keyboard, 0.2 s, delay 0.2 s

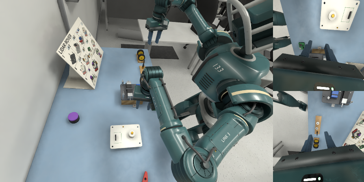R 141 380 707, 0 100 0, -90 0 -43, 40. L 96 528 360, -1 100 1, -100 -1 5, 43. Base. Camera 675, 9 75 65, 99 -12 0

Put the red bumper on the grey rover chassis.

L> d2 f13 s45 e3
